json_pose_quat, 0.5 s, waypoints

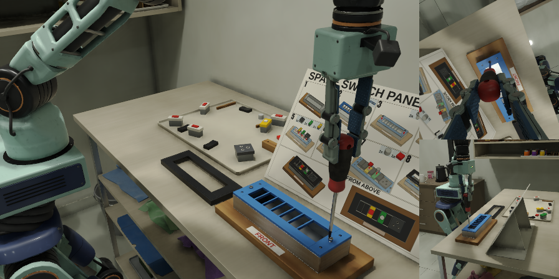R 394 -526 259, 0 1 -100, -98 19 0, 31. Base. Camera -73 -866 545, 49 76 -44, 82 -56 -6
{"arm": {"position": [0.394, -0.526, 0.259], "rotation": [0.005, -0.638, 0.770, 0.002], "gripper": 0.031}, "base": [0.000, 0.000, 0.000]}

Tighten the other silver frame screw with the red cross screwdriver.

{"arm": {"position": [0.391, -0.527, 0.255], "rotation": [0.000, -0.110, 0.994, 0.004], "gripper": 0.022}, "base": [0.000, -0.001, 0.000]}
